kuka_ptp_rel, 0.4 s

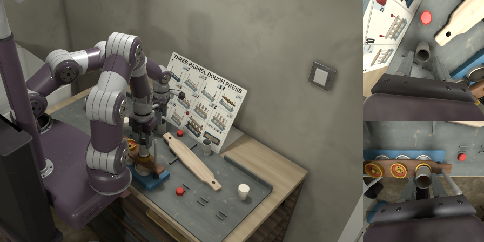R joints -22 8 35 116 -1 21 -163, 326 -81 183, 0 0 -100, 10 -99 0, 40. L joints -18 58 23 51 0 48 128, 558 31 92, 0 0 -100, -94 -34 0, 50. Torso joints 774. Base. Camera -467 -836 1226, 61 45 -65, 62 -78 4

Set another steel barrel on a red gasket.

R: PTP_REL {A1 0.53, A2 0.58, A3 0.45, A4 -0.24, A5 1.32, A6 -1.00, A7 -1.78}
R: GRIP(36.2)
L: PTP_REL {A1 0.02, A2 2.13, A3 -0.22, A4 -1.27, A5 0.01, A6 -0.65, A7 -0.02}
